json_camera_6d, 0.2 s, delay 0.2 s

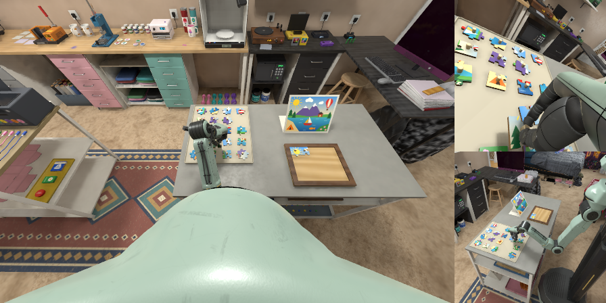R -56 -56 839, 1 54 84, 51 -73 46, 0, tips 19 42 148, 22 67 150, 8 53 77, -14 50 69. Base. Head 0 57. Camera 755, -1 -54 -84
{"arm": {"position": [-0.056, -0.056, 0.839], "rotation": [-0.858, -0.428, 0.283, 0.513, -0.726, 0.458], "gripper": 0.000, "thumb": [0.019, 0.042, 0.148], "index": [0.022, 0.067, 0.150], "middle": [0.008, 0.053, 0.077], "ring": [-0.014, 0.050, 0.069]}, "base": [0.000, 0.000, 0.000], "head": [0.000, 1.000]}

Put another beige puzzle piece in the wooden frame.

{"arm": {"position": [0.032, -0.032, 0.818], "rotation": [-0.854, -0.434, 0.287, 0.520, -0.723, 0.456], "gripper": 0.000, "thumb": [0.020, 0.054, 0.145], "index": [0.024, 0.055, 0.146], "middle": [0.008, 0.054, 0.076], "ring": [-0.014, 0.052, 0.067]}, "base": [0.000, 0.000, 0.000], "head": [-0.001, 1.000]}
